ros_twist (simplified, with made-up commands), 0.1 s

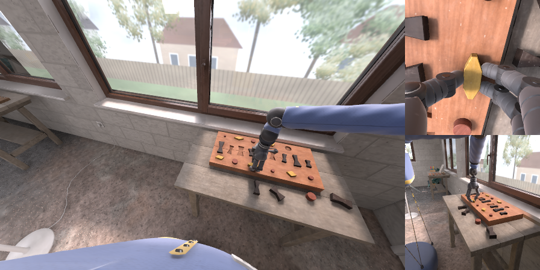R 669 -148 65, -2 2 -100, -99 -11 1, 21, tips 0 -22 176, 15 21 178, -15 20 178. Base. Camera 135 19 788, 68 21 -71, 29 -96 0

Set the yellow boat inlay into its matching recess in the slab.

twist: {linear: {x: 0.000, y: 0.000, z: 0.000}, angular: {x: 0.00, y: 0.00, z: 0.00}}
gripper: {position: 0.006}
thumb: {thumb_x: 0.000, thumb_y: -0.011, thumb_z: 0.005}
index: {index_x: 0.000, index_y: 0.000, index_z: 0.000}
middle: {middle_x: 0.000, middle_y: 0.000, middle_z: 0.000}
cmd_vel: {linear: {x: 0.000, y: 0.000}, angular: {z: 0.00}}
